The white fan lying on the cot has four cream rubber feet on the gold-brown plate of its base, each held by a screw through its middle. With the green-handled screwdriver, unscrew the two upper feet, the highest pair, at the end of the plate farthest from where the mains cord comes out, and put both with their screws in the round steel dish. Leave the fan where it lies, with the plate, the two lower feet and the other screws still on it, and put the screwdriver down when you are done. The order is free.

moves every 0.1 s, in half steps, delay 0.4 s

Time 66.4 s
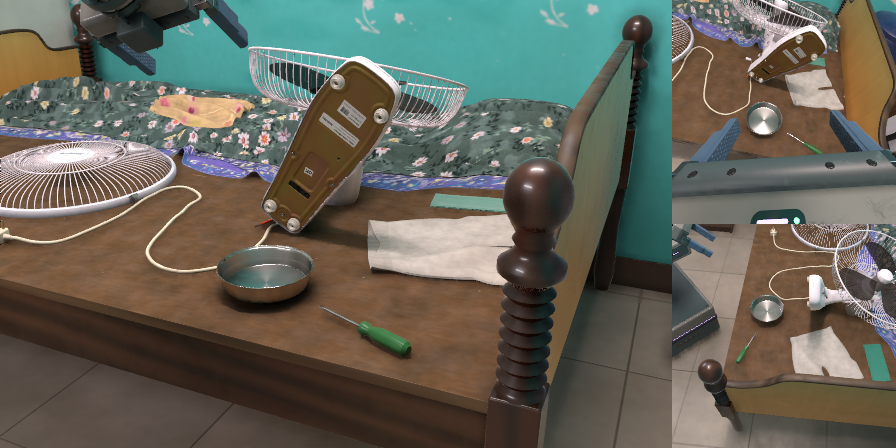C522 R458528457536560572593472476110e374443381

hold
R500504500
R500514500e500514500
R500530500e500532500
R500544500e500544500
R500554500e506546502
R500554500e506546502
R500548500e502546501
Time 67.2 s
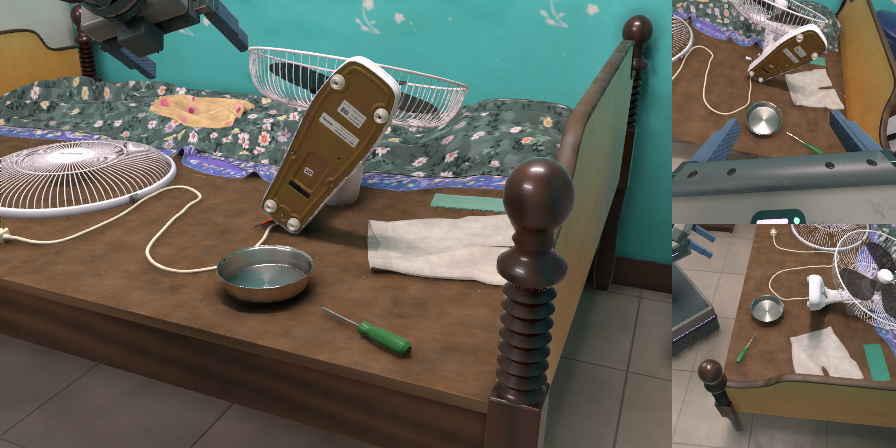C522 R458530457536560572593472476110e374444381

R500544500e500546500
R501544498e500544500
R500546500e500544500
R498544499e500544500
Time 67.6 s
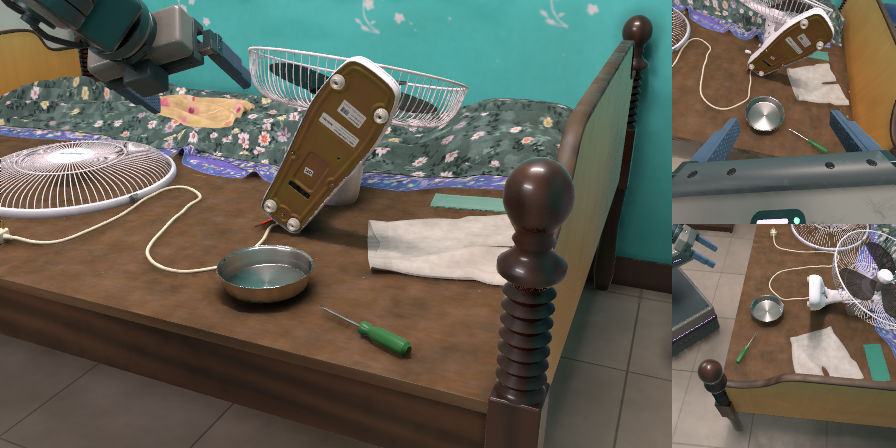C522 R459540457536560572593472476110e375453381

R500542500e498544499
R500542500e498544499
R500538500e497544497
R500528500e493540497
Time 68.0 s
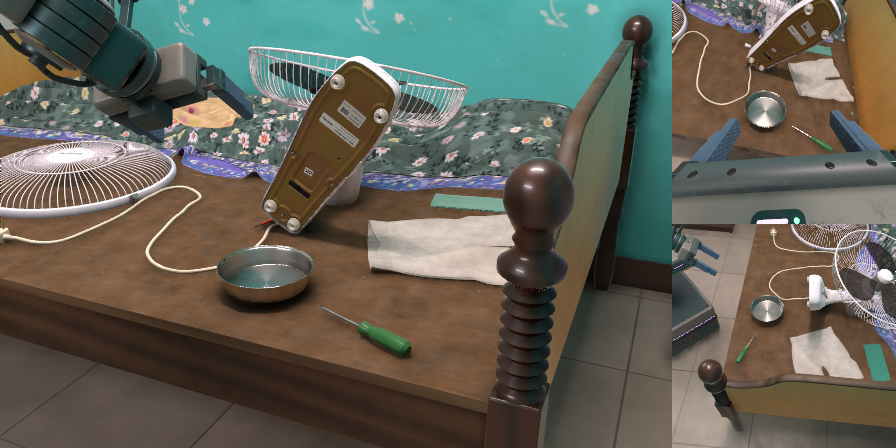C522 R459549456536559572593472476110e375462381

R500512500e493524497
hold
hold
hold
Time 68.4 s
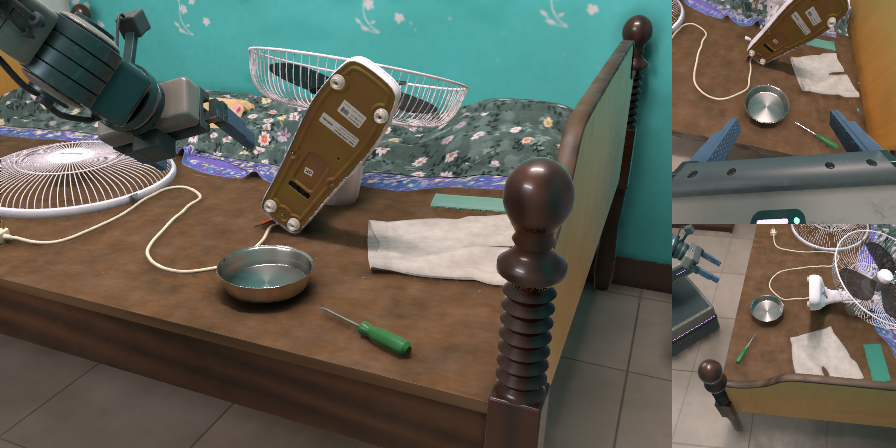C522 R459557456536560572593472476110e375471381

hold
hold
R512512502488496498496
R525524505477490497489
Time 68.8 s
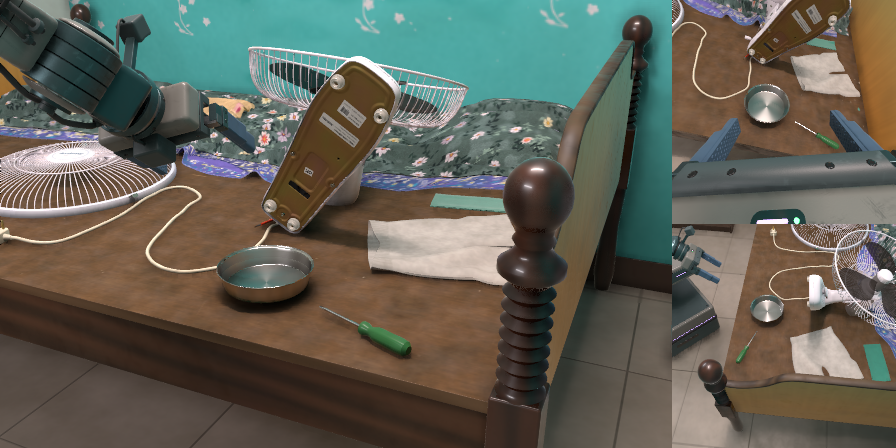C522 R458558457536560572593472476110e374474381

R541536510464484497500
R548540511457480496492
R554546510451478496500
R555546509450478495493
R558548508448478494500
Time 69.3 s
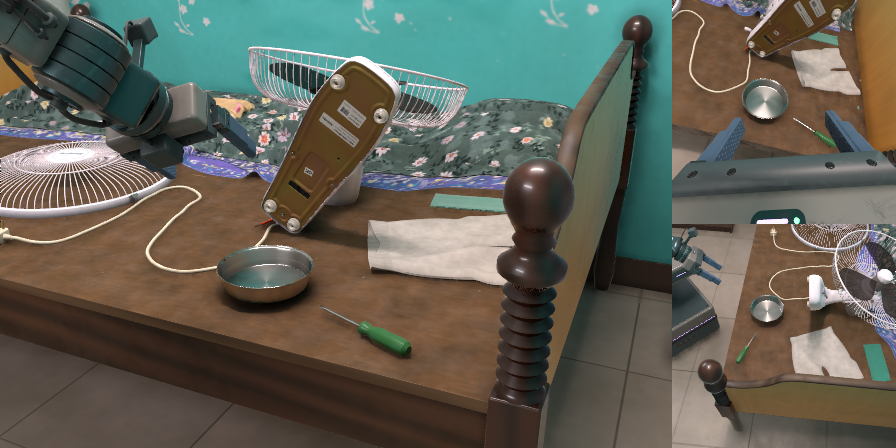C522 R461561457535564568593470481099e377475382

R559546507447478493492
R557546505447478493500
R557544505448478494492
R557544505448478494500
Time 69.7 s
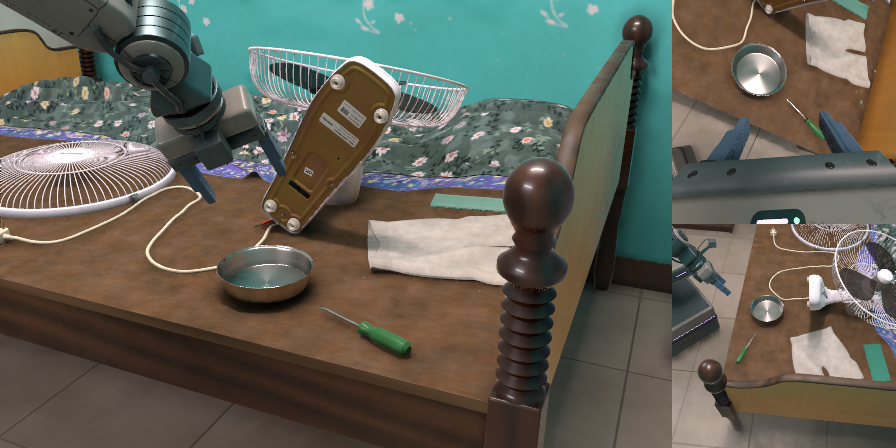C522 R471569459527583549594466506084e390478391

R559542507448478494493
R558540508448478494500
R559540507448478494492
R559540507448478494500
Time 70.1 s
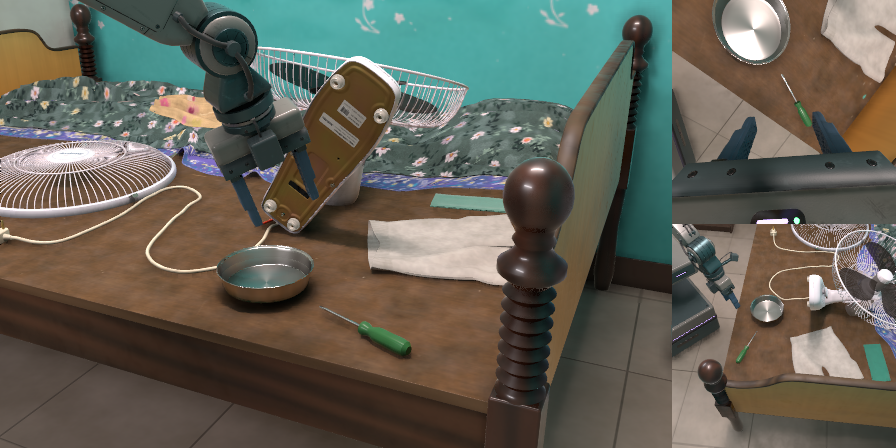C522 R483578460525595520589469533068e401486407

R560542505451478494496
R555558499458482494500
R549572491468486495500
R535578485
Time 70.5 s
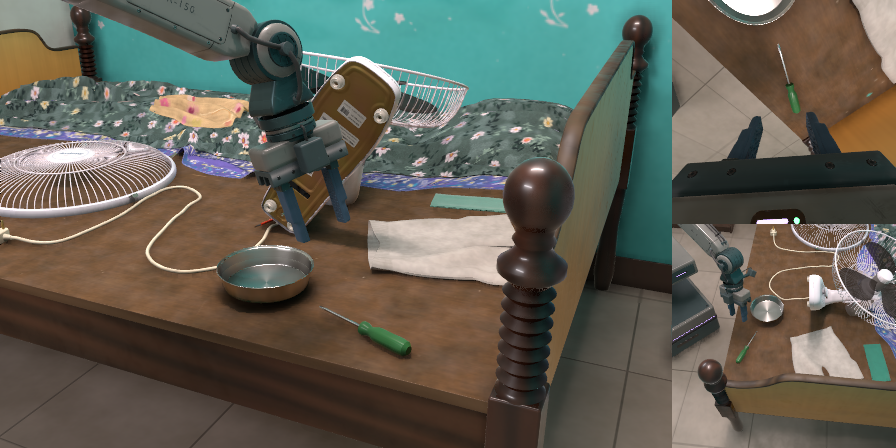C522 R495586461528595489582483555053e411499424

R524570483494498498500
R515554484
R509540489
R505520494
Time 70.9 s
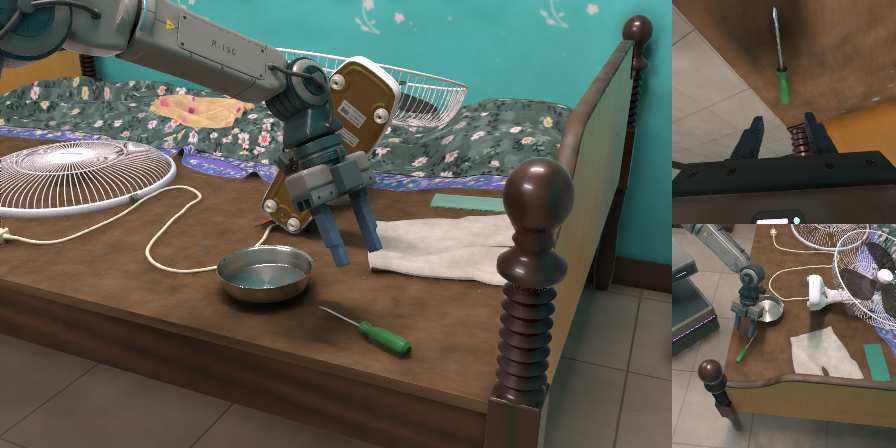C522 R506597461533588466573499568049e418516437

hold
R500500500
hold
hold
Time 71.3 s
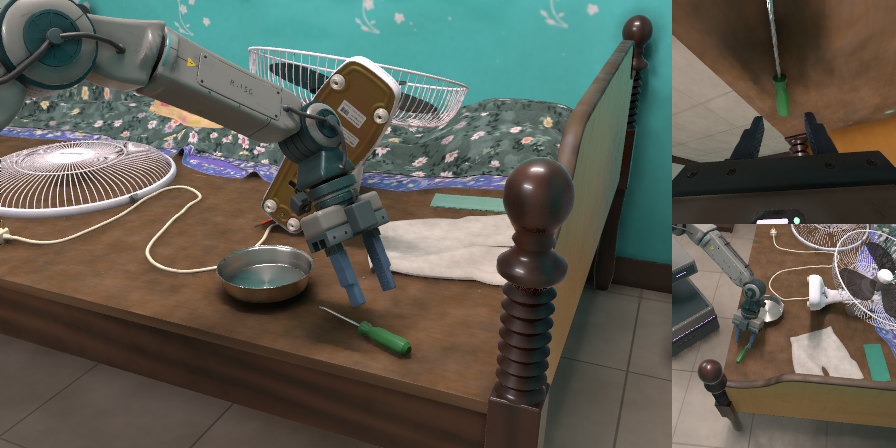C522 R510609458535586463573500569049e422522439

R504518495500500500497
R508536491
R511550486
R511548486500500500497
R510544488
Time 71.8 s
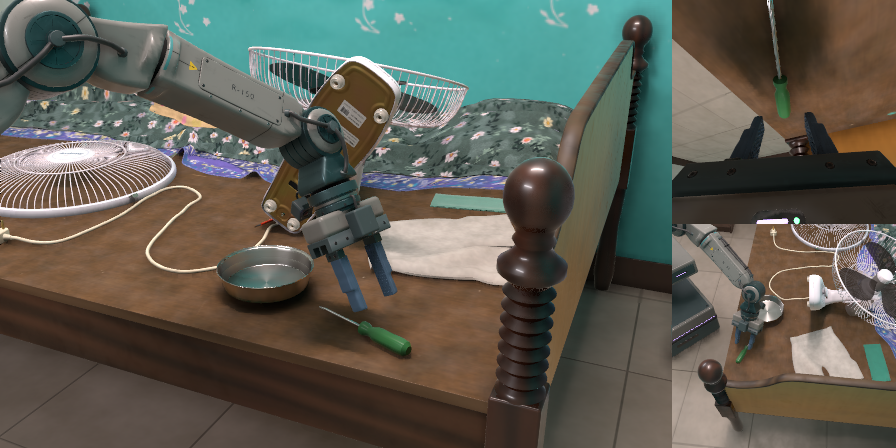C522 R510610458535586464573500569049e422523439

R508534491502500501497
R505518497
R501506498500500500497
R500500500
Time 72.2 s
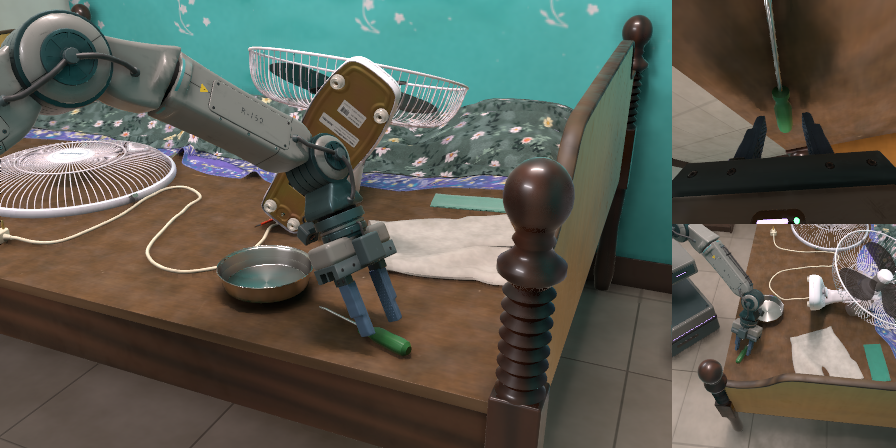C522 R513620455534586463573500568043e425527440

R500500500500500500497
hold
hold
R500500500500500500497
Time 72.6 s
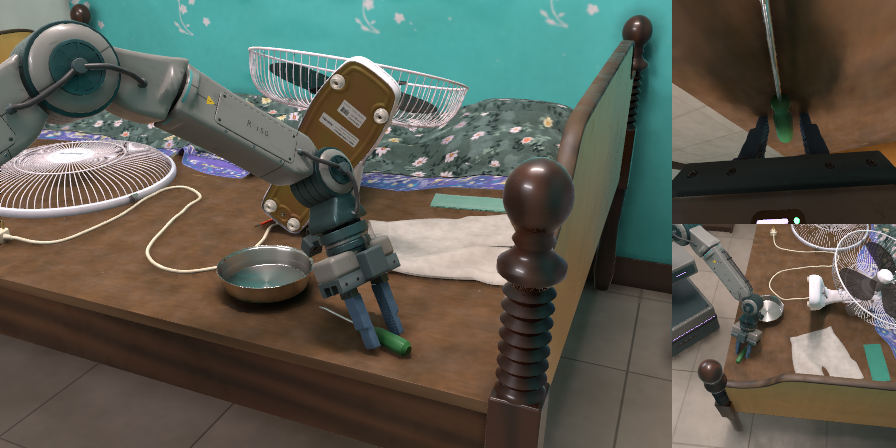C522 R513623455534587463573500568037e426530440

hold
R500500500500500500497
hold
R498500499500500500497
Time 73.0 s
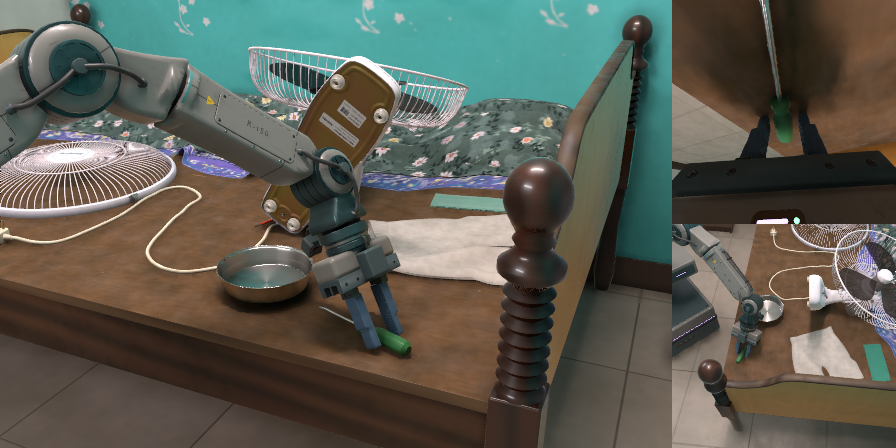C522 R513623455534587464573500568031e426530440

hold
R500498500500500500497
hold
R500500500500500500497
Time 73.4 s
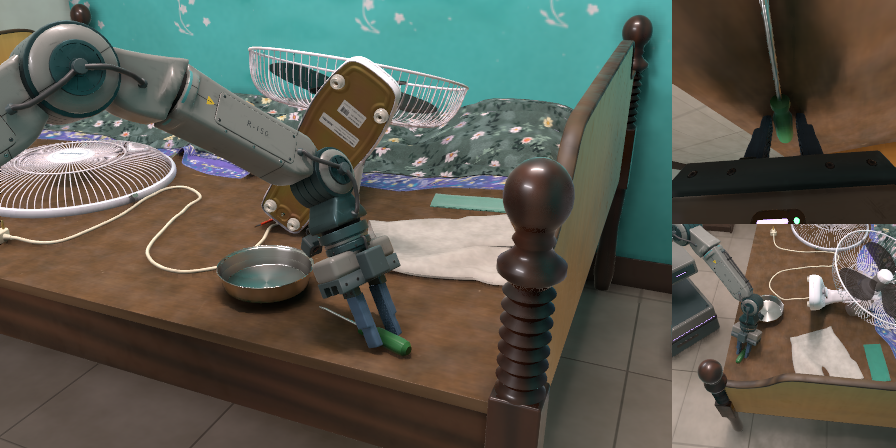C522 R513623455534587464573500568025e426530440

hold
hold
hold
R500478500500502500500
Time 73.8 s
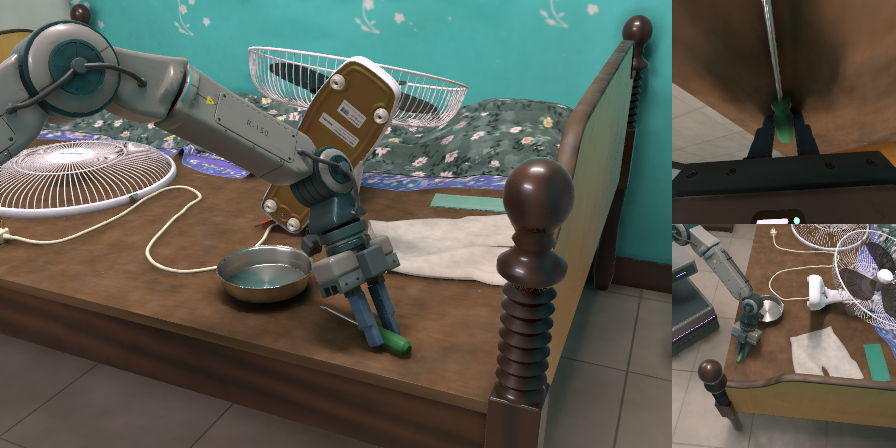C522 R513623455534587464573500568023e426530440

R497458500500506500500
R489458501500520500500
R480480502500538500500
R473496504500550500500
R472498503498554499500
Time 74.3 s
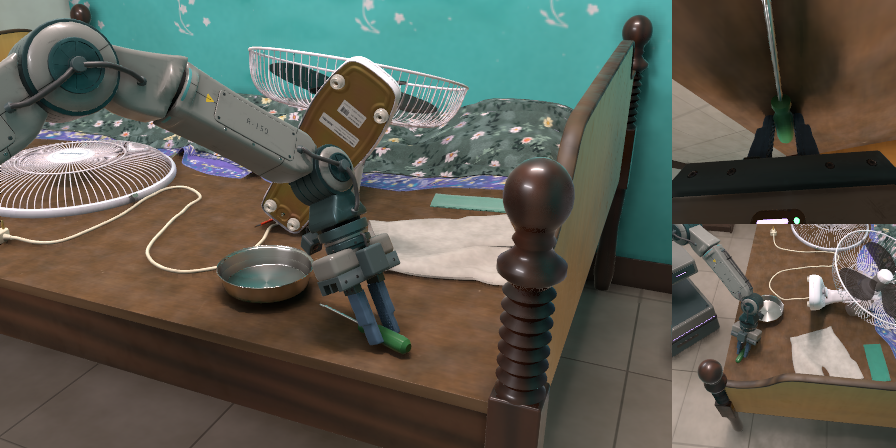C522 R513621455534587463574500568023e426529440

R471498504500554500500
R471500504500554500500
R471500504500554500500
R469502506500552500500
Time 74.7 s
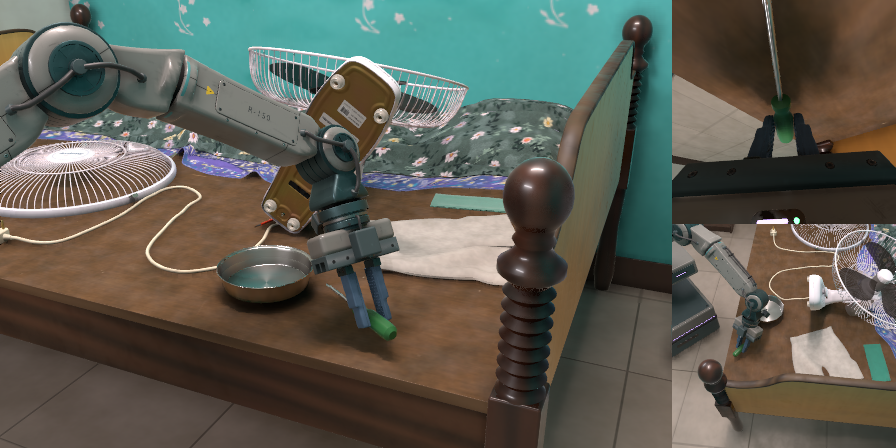C522 R509616455523587456589500546023e426531441

R469500506500552500500
R469498506500554500500
R472500506500552500500
R474502507500548500500
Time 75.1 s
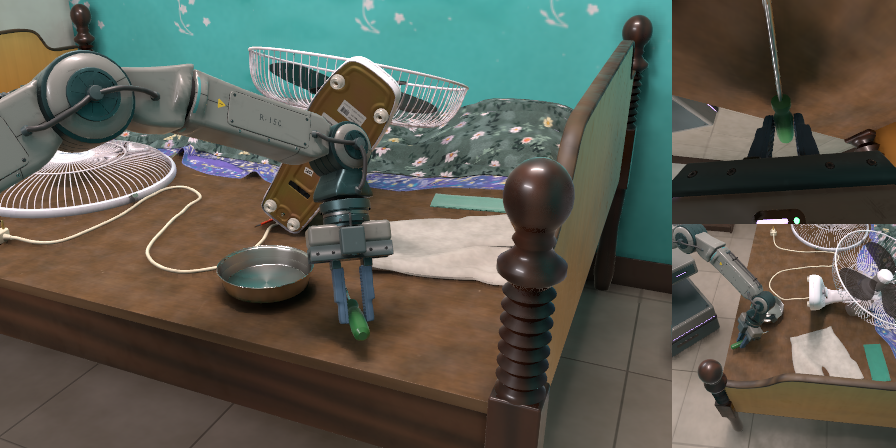C522 R503616457505587450600500510023e428538442

R479512506499538502500
R483522505499528502500
R492530501500516500500
R496530502500506500519
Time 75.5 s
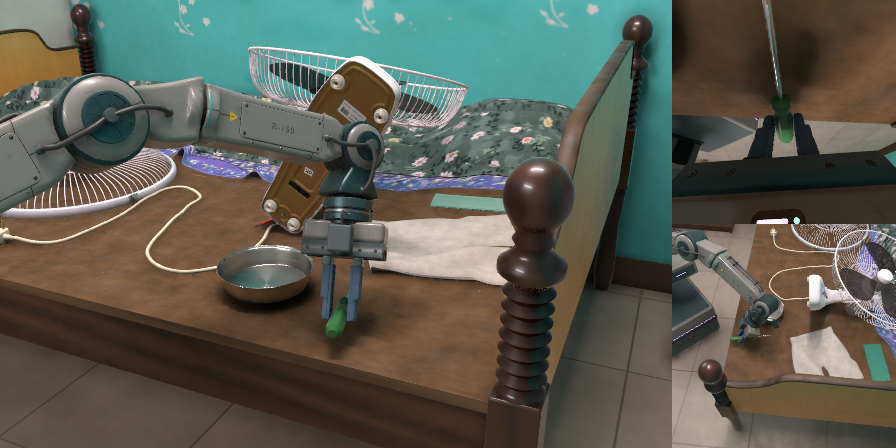C522 R497616458487587452596499473023e432544442

R500522500
hold
hold
R500498500504500498500
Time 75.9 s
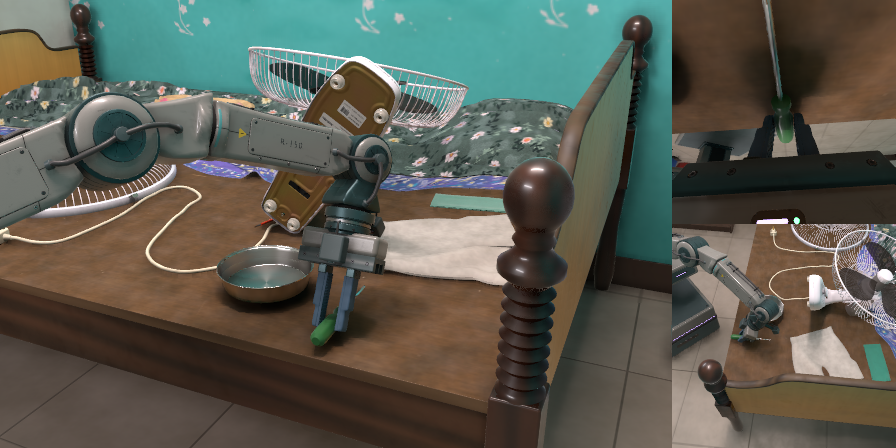C522 R494621459479587455590500457023e434549441

R502498501515500494500
R502496501527500489500
R500496503541500482500
R502494504550500476500e470370458
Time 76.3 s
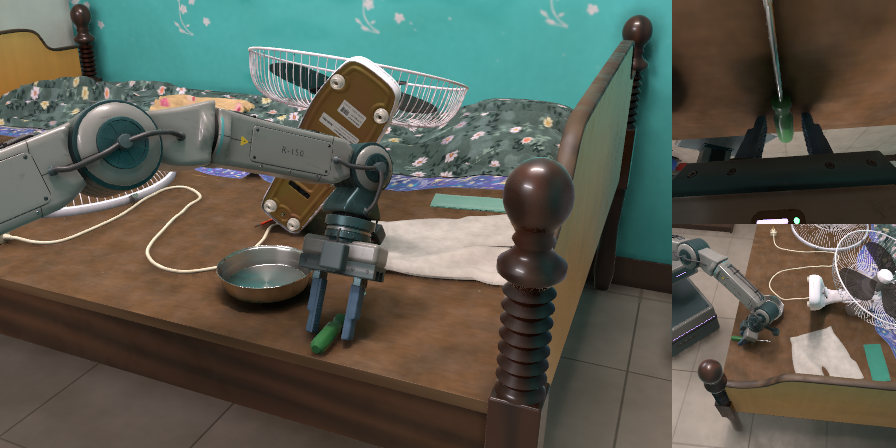C522 R494623459479586454590500457042e435551441

R502494504555500473500
R502496504555500473500
R502498504557500474500
R505498504557500474500
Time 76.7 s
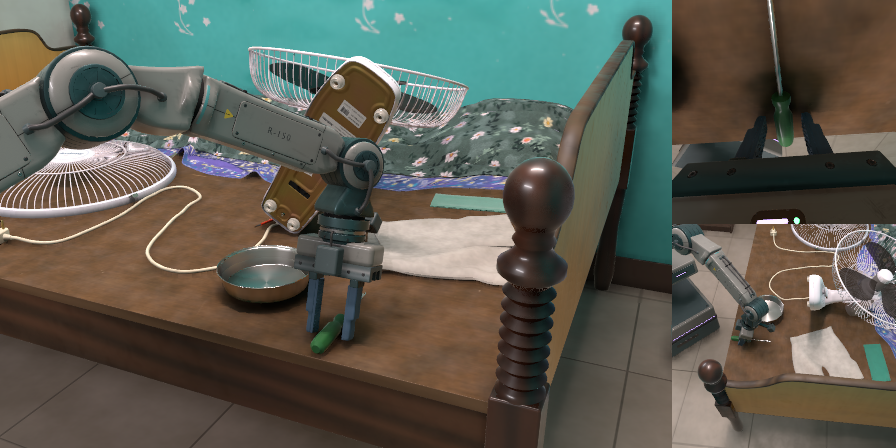C522 R494623459487596474590500457042e431536439

R503498503557500474500
R502498504556500476500
R504496501549502478500
R506498499541502482500
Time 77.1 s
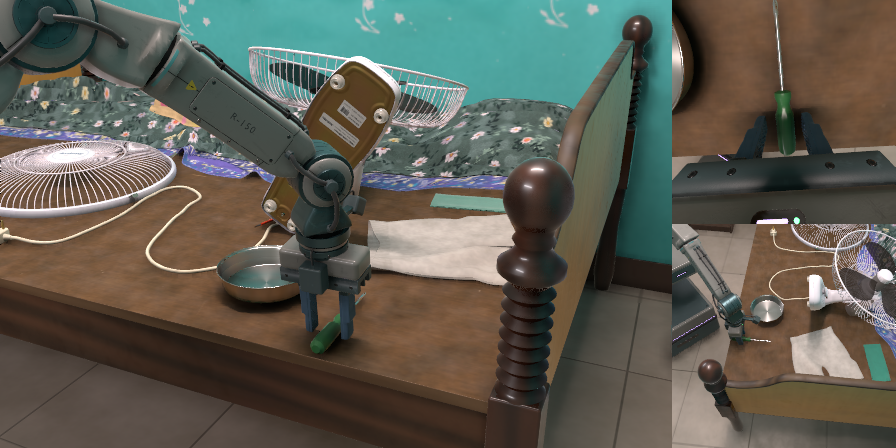C522 R495622460506599513590500457042e427515426

R502498501537500483500
R502498501535500485500
R504494501538500485500
R507492503539500483500e558642318
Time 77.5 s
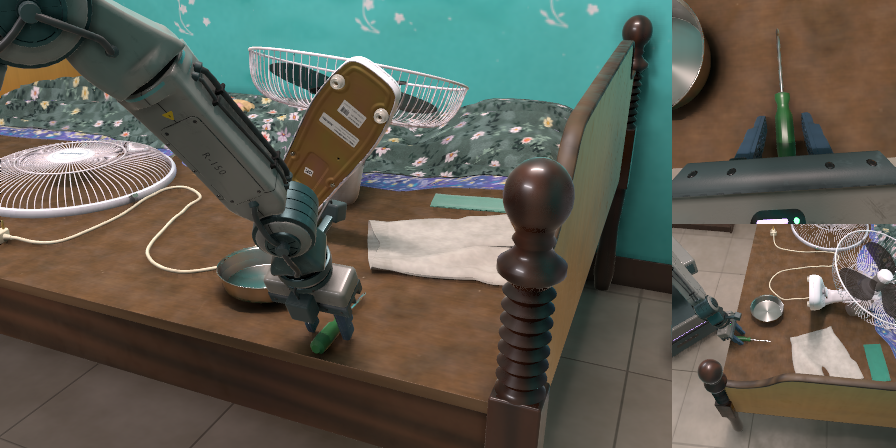C522 R495622461522587545590500457042e434507402

R509492502545502480500e542672328
R507492503550502476500e522698346
R507496501555502477500e502722365
R506498502555500477500
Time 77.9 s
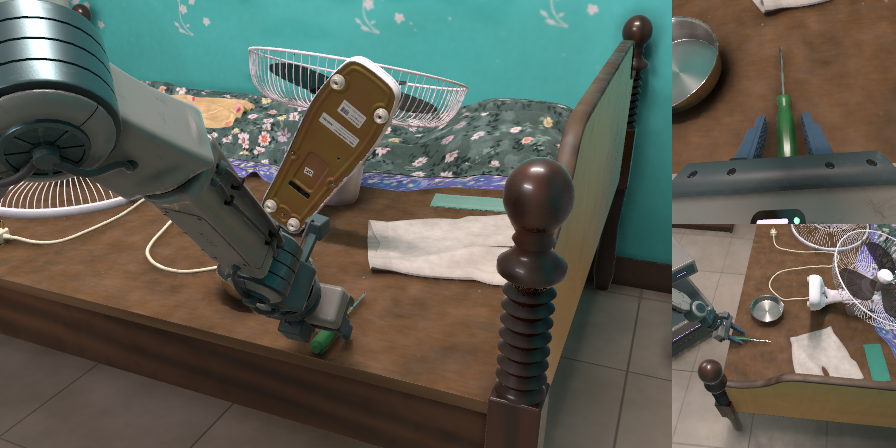C522 R495622461530571564591500457042e448520369

R503502503552500478500e458740425
R502504501547500477500
R499506502542500480500e427712482
R500508500533500485500
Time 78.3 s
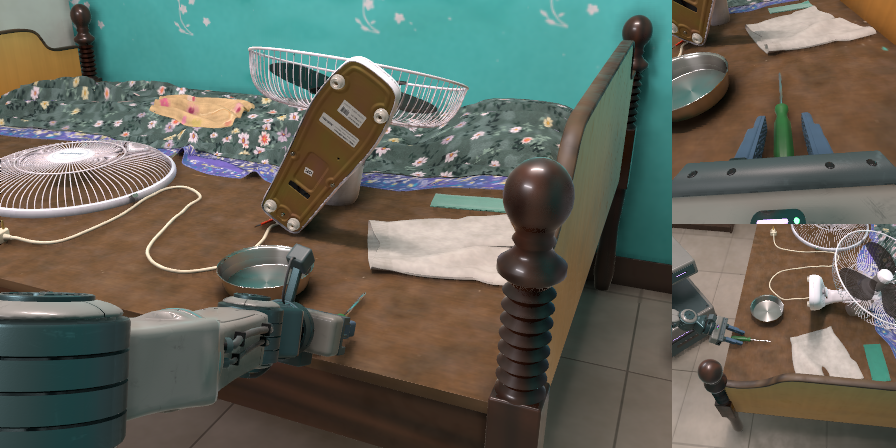C522 R496621462539541582590500457042e453556339

R499508502523500490500
hold
hold
hold
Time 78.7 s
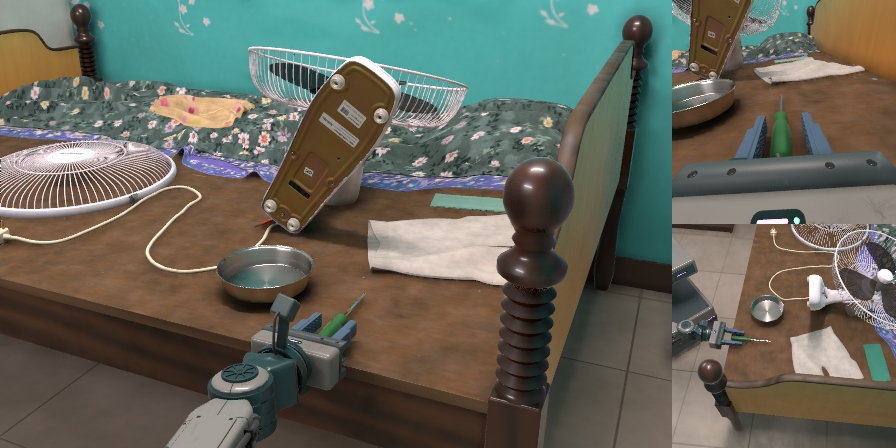C522 R496620462543508590590500457042e443600328

hold
hold
hold
R499502502
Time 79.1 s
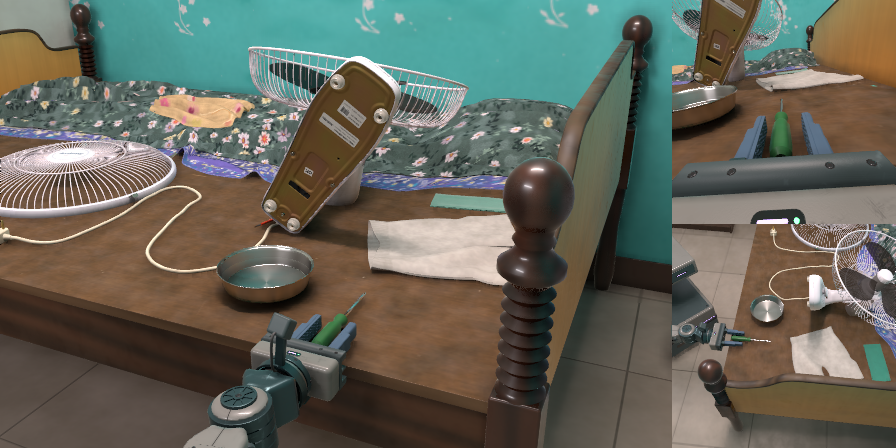C522 R496621462543500590590500457042e435616329

R499504504
R498506506
R498506506
R499506504
R500506503
R499506502
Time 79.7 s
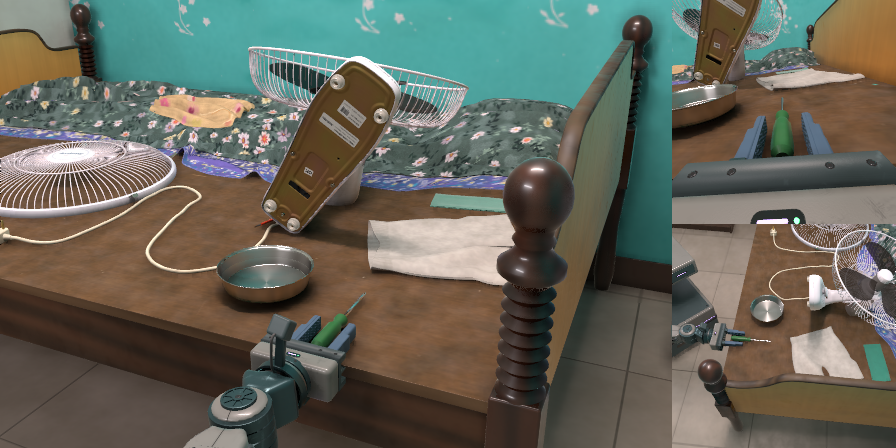C522 R496622463543500590590500457042e435617330

R499506502
R500500500
hold
hold
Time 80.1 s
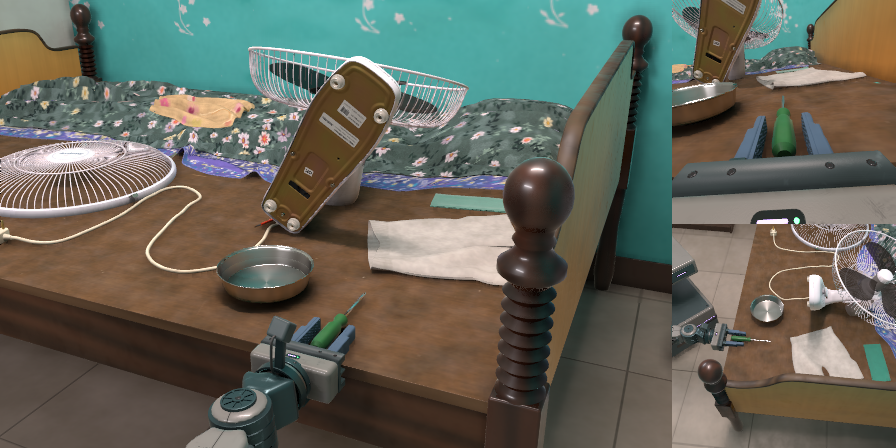C522 R496622464543500590590500457042e435617331

hold
hold
hold
hold
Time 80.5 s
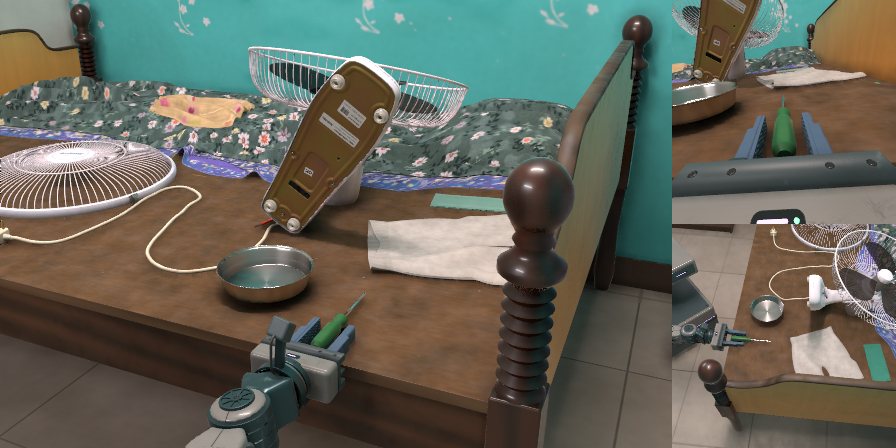C522 R496622464543500590590500457042e436616331

R500498500500500500460
R500498500500500500460
R500498500500500500475
hold
R500500500
hold
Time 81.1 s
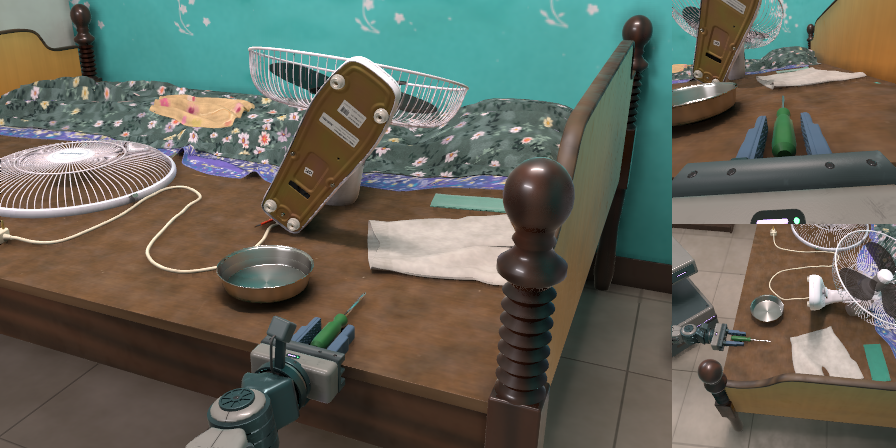C522 R496622464543500590590500457025e436616331

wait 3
R500478500
R499454502
R496428512501500498500
R490414525504500498500
R483404537507500498500e546422517
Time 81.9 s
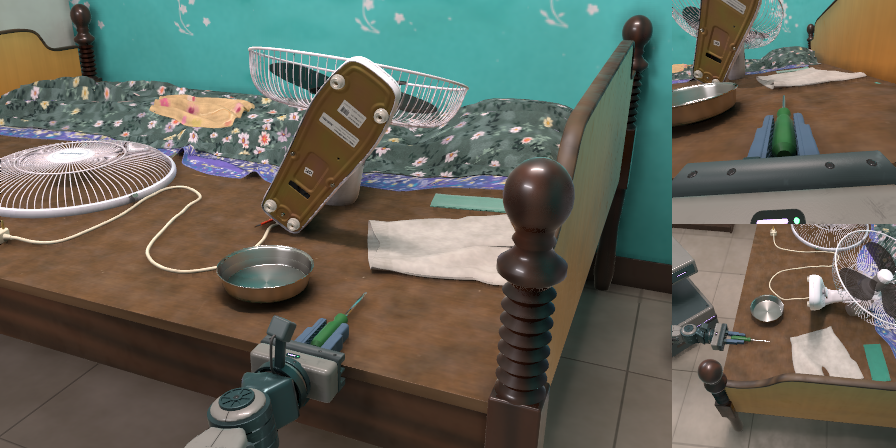C522 R496622464543500590590500457023e436616331

R479402545507500498500e547418525
R477402548505500497500e543422533
R478402549505500497500e538428536
R478402549507500498500e535426539
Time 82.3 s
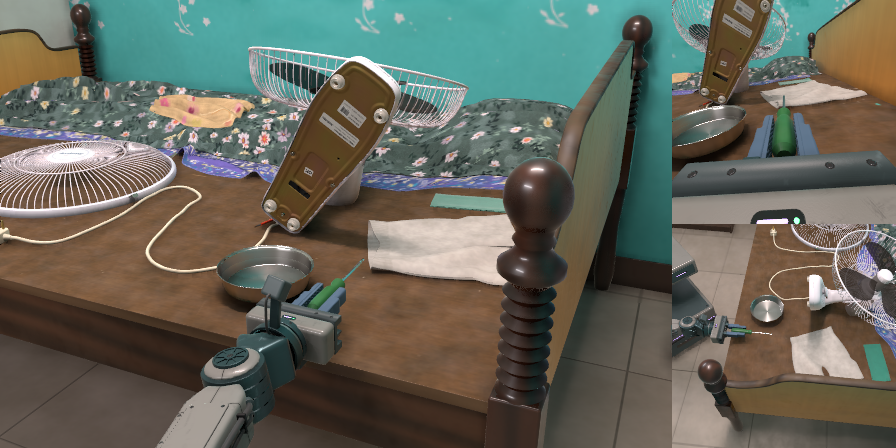C522 R494607467543499590590500457023e442605330

R479400548508500496500
R478400546
R478402546505500497500
R479406548507500498500
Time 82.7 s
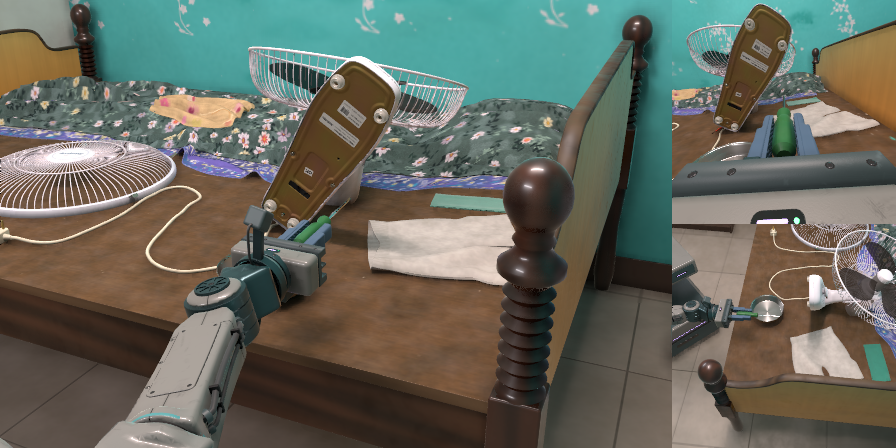C522 R490588477543494590590500457023e451589336

R485418544507500498500
R493436546
R505458548503500497500
R512480543501500498500
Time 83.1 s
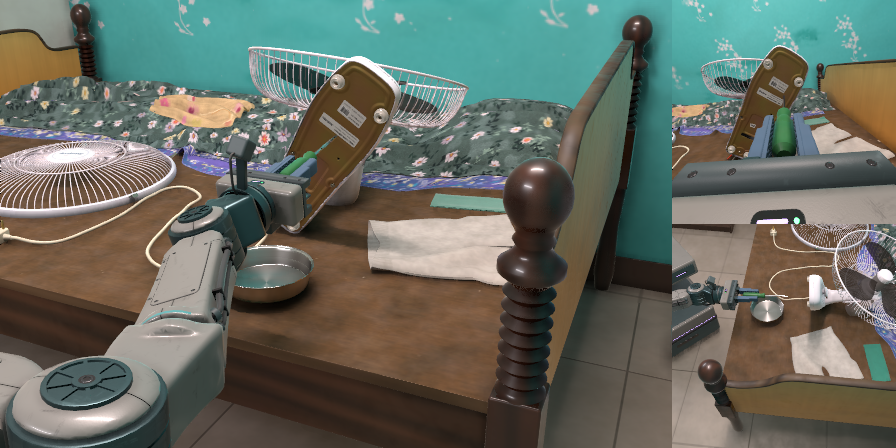C522 R485568486543490590590500457023e457573345

R513492531
R509496518
hold
hold
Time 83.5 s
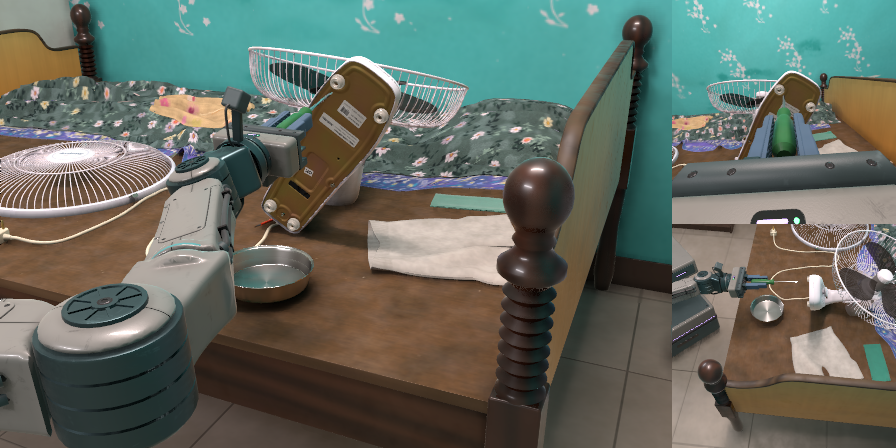C522 R484557496542487590590500457023e459564355

hold
R495500509
R492500519502498501500
R495500519
R501498511
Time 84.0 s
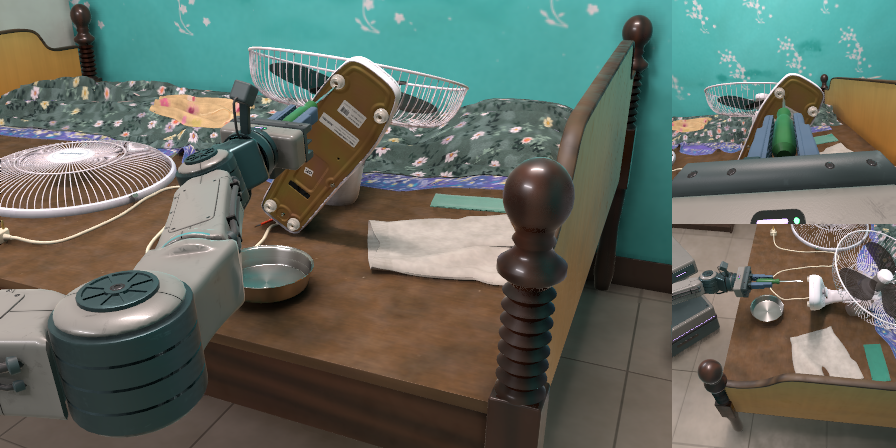C522 R486556499542487590590500457023e460564359

R504498508e501492508
R504498511500500497500
R504498511498502493500
R502498510494502488500
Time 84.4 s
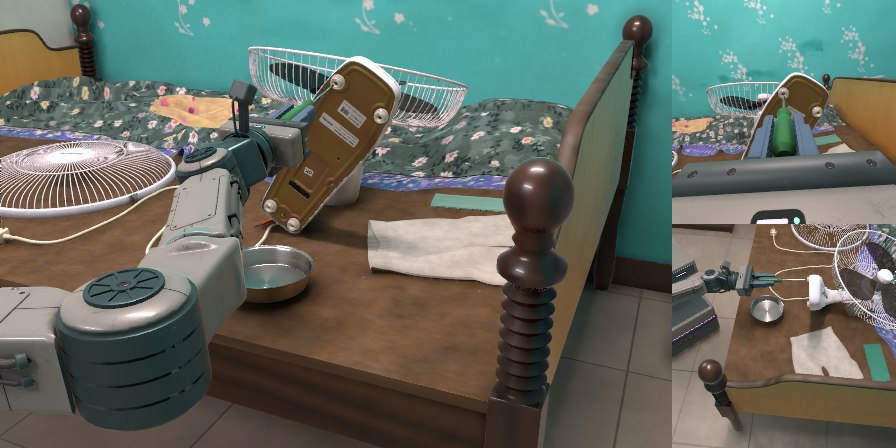C522 R485556502542486590591501458023e461564362

R499498507487504471500
R496498505478506451500
R493496505464510424500
R491496505453514402500
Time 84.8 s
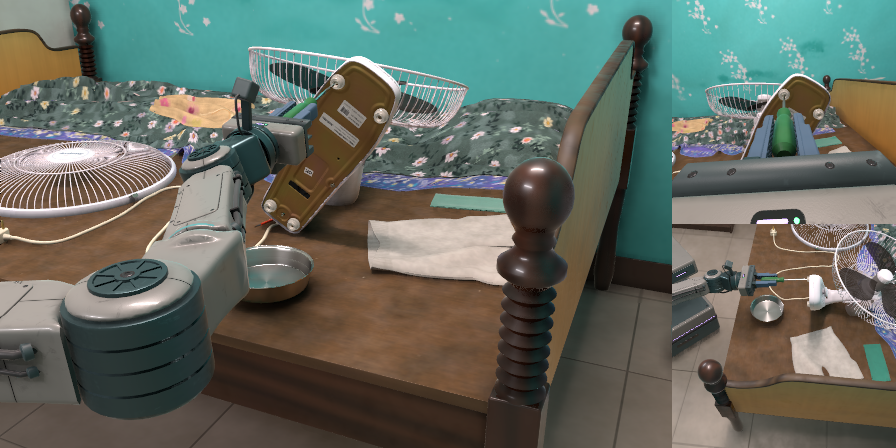C522 R486555504542486590591498458023e461563364

R491496505449514392500
R489496507449514389500
R491498508447512387500
R492498506447514387500
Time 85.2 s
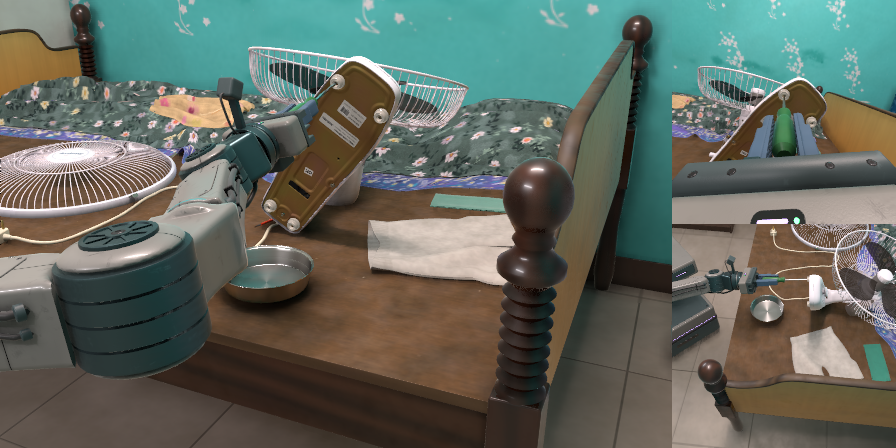C522 R486556505542486590582464456023e460553365

R496500505447514387500
R496500505446514389500
R495500506446514389500
R497502507446514389500
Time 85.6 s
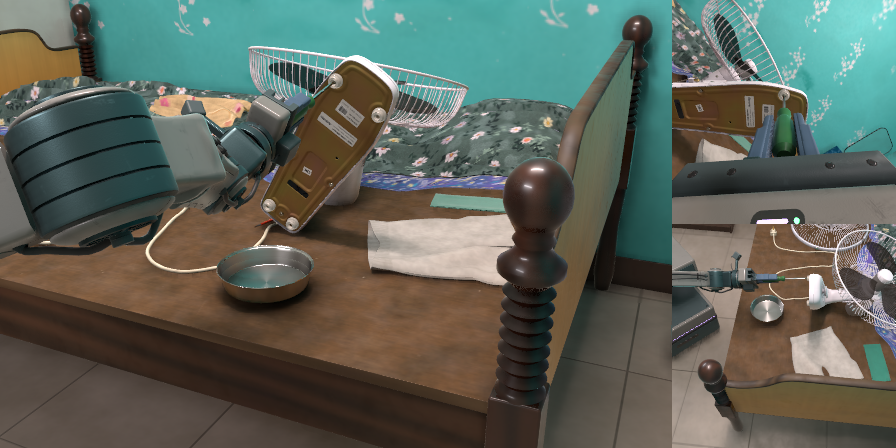C522 R485555505542486589526407473023e454531372

R497502507447514387500
R498502506446514389500
R498502506446516389500
R497502507444516388500
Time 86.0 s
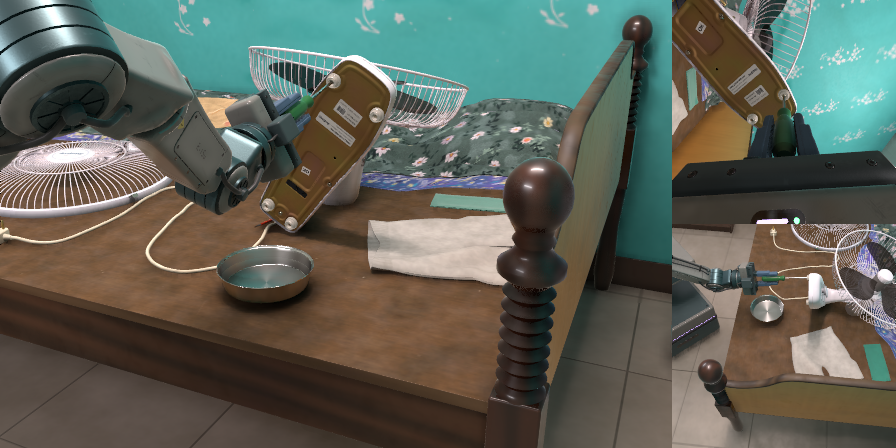C522 R485556505542487590452413510023e444514383

R497502507444514388500
R498502506446514389500
R498504506446514389500
R497502507446514389500
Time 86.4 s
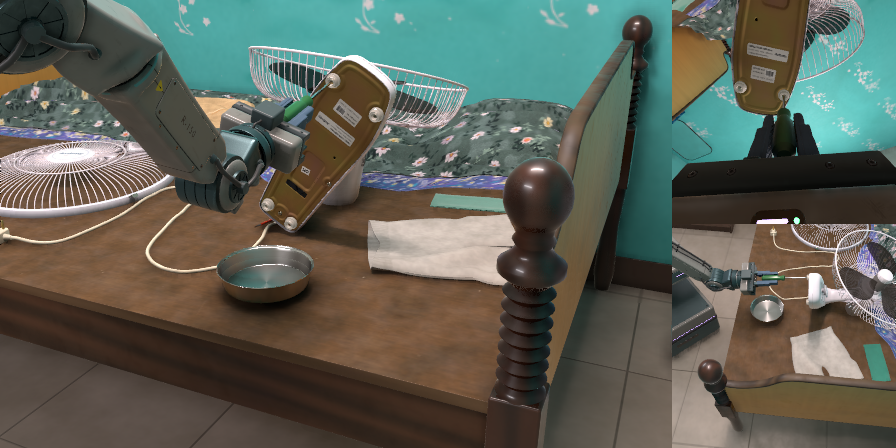C522 R485556504543486589411479540023e435504394

R497502507446514389500
R497502507446514389500
R497502507446514389500
R497502507444514388500
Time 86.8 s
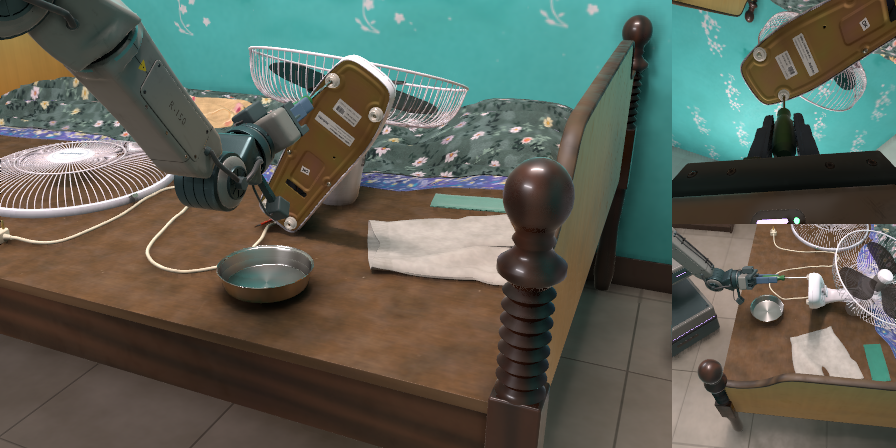C522 R486556504543486589432560542023e427500403

R495502509444514388500
R495504509446514389500
R495504509446514389500
R495504509446514389500
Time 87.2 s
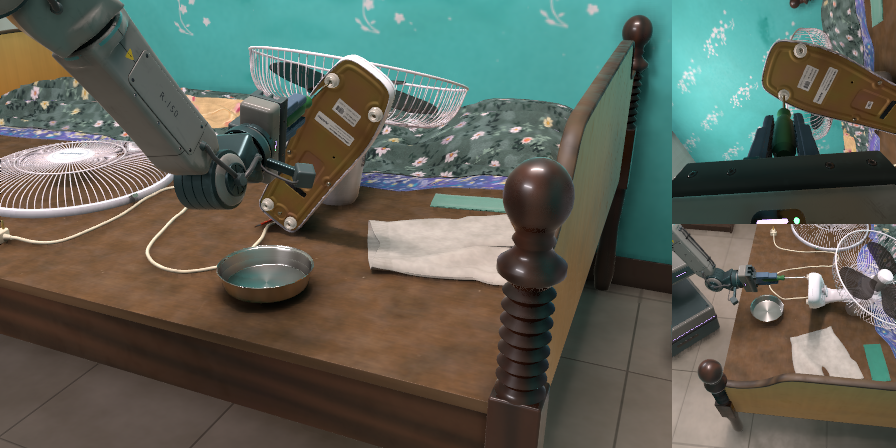C522 R486555504543485589500599516023e421498410

R495502509446514389500
R495502509449514394500
R497502507466508431500e489502517
R497502507484500469500
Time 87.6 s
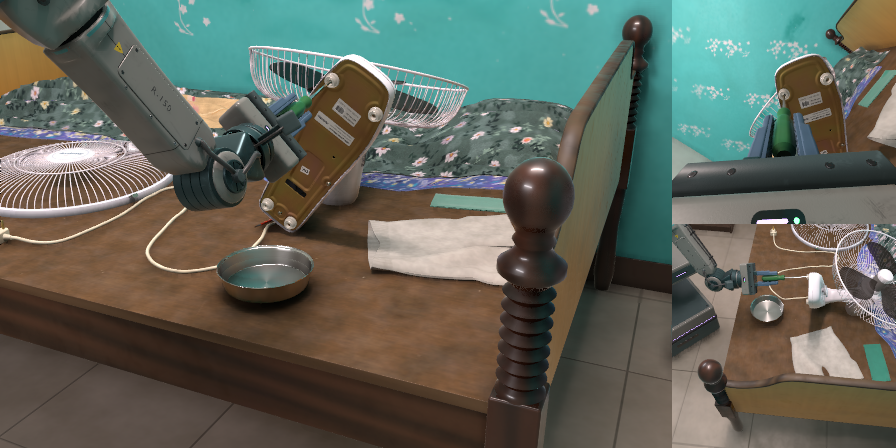C522 R486555504543485589569569478023e415498417

R498504506495496493500
hold
hold
R497502503
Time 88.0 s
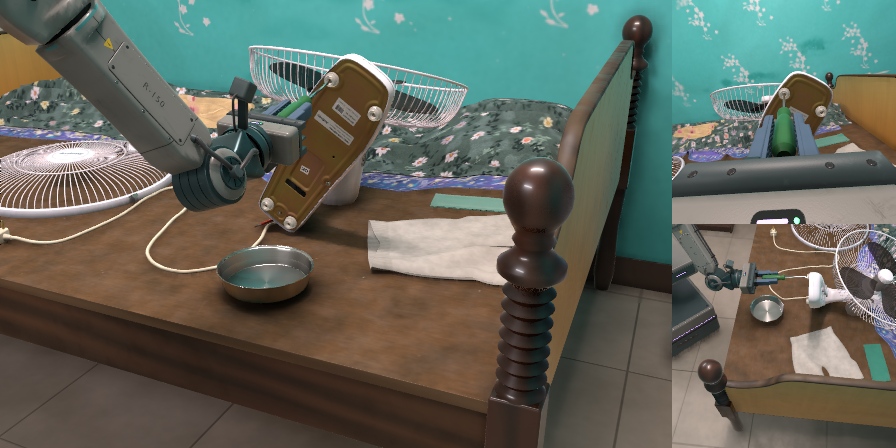C522 R485555504543485589590504457023e410498423

R500502500
R503502497
hold
R502500501
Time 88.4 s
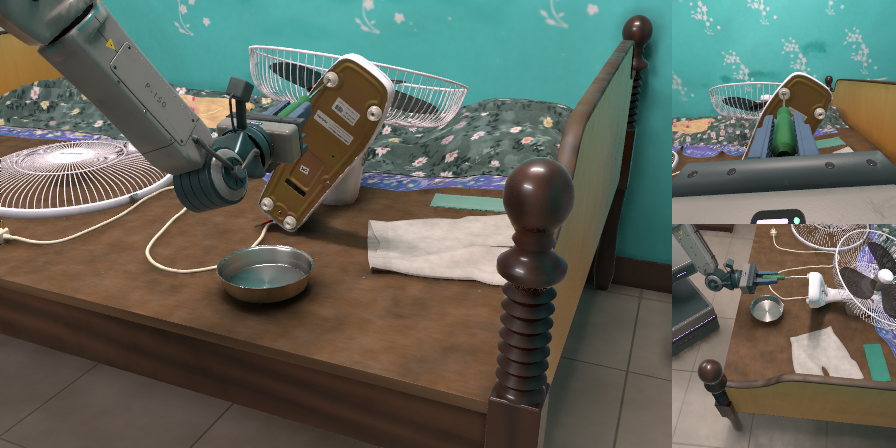C522 R485555504543485589590500457023e411498423

hold
hold
R498502499
R498504496
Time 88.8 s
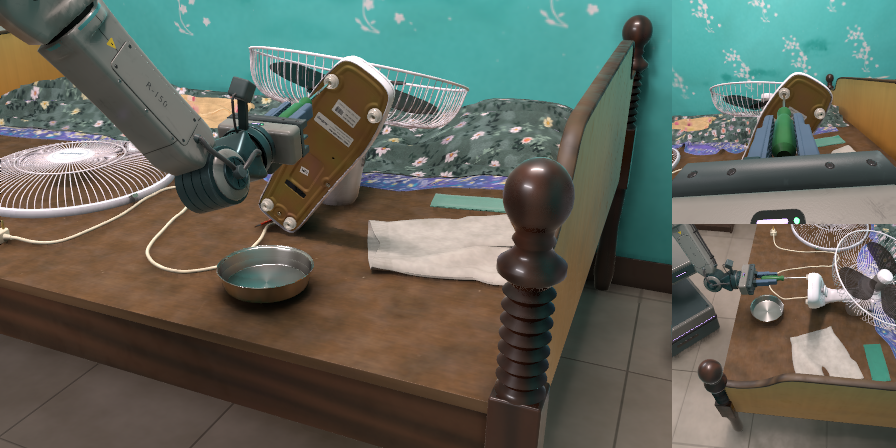C522 R486555503542486590591500458023e411498422

hold
hold
hold
hold
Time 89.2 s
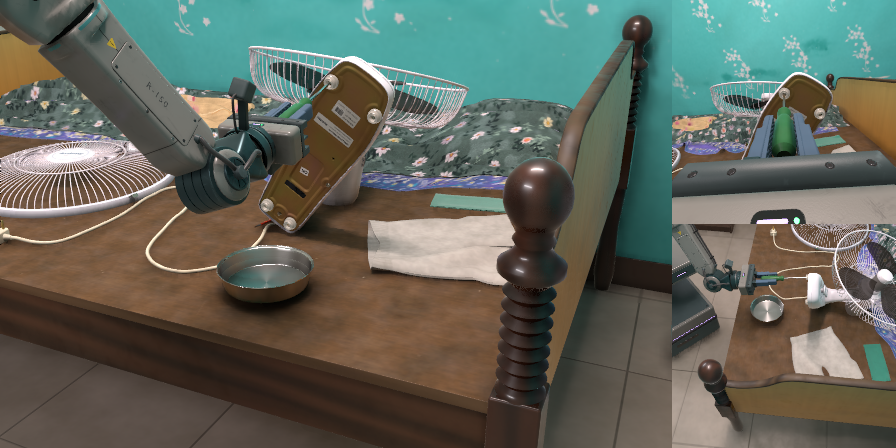C522 R486555503542486590591500458023e411498422

hold
R501500493
R499502486502500507500
R495498483517494542500
R493496487534488582500
R498496490544484605500
